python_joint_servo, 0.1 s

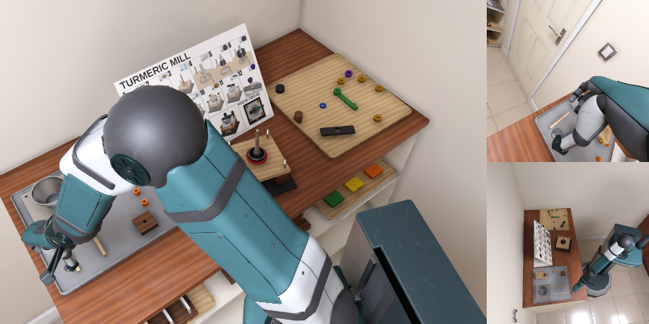R joints 40 29 123 -10 6, 468 -318 206, 6 3 -100, 71 -70 2, 41, tips 16 8 116, 15 86 118, 6 43 74. Torso joints 861. Base. Camera 205 178 1029, -16 -60 -78, -96 28 -1
arm.servo_j([0.698, 0.500, 2.147, -0.178, 0.099])
arm.gripper.move(0.041)
arm.move_thumb(0.016, 0.008, 0.116)
arm.move_index(0.015, 0.086, 0.118)
arm.move_middle(0.006, 0.043, 0.074)
torso.move(0.861)
base.move(0.000, 0.000, 0.000)

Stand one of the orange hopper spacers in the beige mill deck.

arm.gripper.move(0.061)
arm.move_thumb(0.013, -0.008, 0.123)
arm.move_index(0.015, 0.100, 0.125)
